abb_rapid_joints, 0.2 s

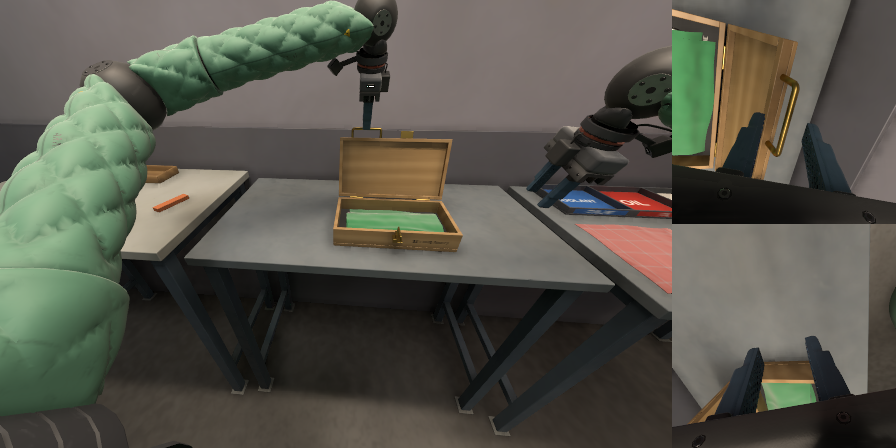R joints 109 62 -87 119 -80 88 -43, 677 -276 161, 24 14 -96, -95 -18 -26, 40. L joints 114 36 -88 97 -86 98 -18, 807 126 267, 31 6 -95, 93 18 31, 37. Torso joints 453. Head 16 34. Camera 146 23 380, 79 23 -57, 28 -96 0
T_ROB_R: MoveAbsJ [109.0,62.0,-87.0,119.2,-80.3,88.4,-43.1], vmax, fine, tool0;
T_ROB_R: g_MoveTo 40.1;
T_ROB_L: MoveAbsJ [114.0,36.3,-87.7,97.1,-86.4,98.0,-18.4], vmax, fine, tool0;
T_ROB_L: g_MoveTo 36.6;
Set_torso [452.8];
Set_head [16.1,34.0];

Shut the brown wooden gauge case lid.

T_ROB_L: MoveAbsJ [113.4,36.3,-87.9,97.2,-87.0,97.4,-18.4], vmax, fine, tool0;
T_ROB_L: g_MoveTo 33.5;
Set_head [15.9,34.0];
